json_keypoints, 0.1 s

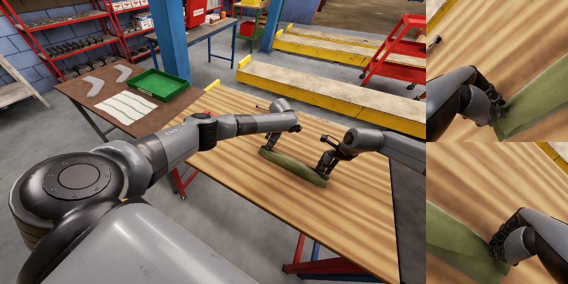R 651 -175 29, -46 4 -89, 89 -8 -46, 0, tips 16 40 124, 24 53 125, 6 52 125, -13 48 121. L 667 54 26, -46 4 -89, -89 7 46, 0, tips 16 -34 124, 24 -50 125, 6 -49 125, -14 -43 56. Base. Camera 116 40 623, 55 34 -76, 52 -85 0
{"right": {"points": [705.3, -180.3, 135.5, 641.9, -174.6, 33.3, 659.6, -176.1, 24.2], "thumb": [16.0, 39.8, 123.5], "index": [24.0, 53.0, 125.3], "middle": [5.6, 52.3, 125.0], "ring": [-12.6, 47.6, 121.2]}, "left": {"points": [722.3, 48.5, 132.8, 658.5, 54.4, 30.8, 676.2, 53.0, 21.6], "thumb": [16.1, -34.0, 124.4], "index": [23.7, -50.2, 124.9], "middle": [5.6, -49.0, 124.7], "ring": [-13.5, -42.5, 56.3]}, "base": [0.0, 0.0, 0.000]}

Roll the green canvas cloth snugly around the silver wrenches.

{"right": {"points": [715.4, -180.8, 129.1, 647.8, -175.0, 29.6, 665.1, -176.5, 19.8], "thumb": [21.4, 70.6, 108.2], "index": [22.0, 33.6, 116.3], "middle": [5.6, 42.1, 119.9], "ring": [-13.0, 47.8, 121.2]}, "left": {"points": [731.3, 46.5, 122.6, 662.1, 53.3, 24.3, 679.3, 51.9, 14.1], "thumb": [21.1, -69.1, 108.4], "index": [21.8, -31.4, 115.9], "middle": [5.6, -33.8, 115.3], "ring": [-13.4, -42.4, 56.8]}}
